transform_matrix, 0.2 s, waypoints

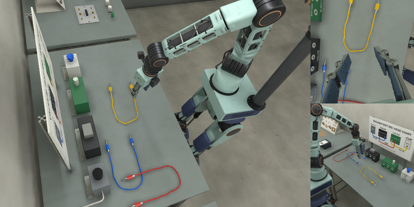R 455 -10 234, 10 -20 -97, -87 -49 1, 58. Camera 642 589 1061, -24 -52 -82, -96 24 13
matrix: 0.482 -0.870 0.103 0.455 -0.847 -0.492 -0.201 -0.010 0.226 0.009 -0.974 0.234; gripper: 0.058

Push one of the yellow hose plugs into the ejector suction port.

matrix: 0.387 -0.917 0.095 0.481 -0.887 -0.398 -0.234 -0.043 0.252 0.006 -0.968 0.210; gripper: 0.049
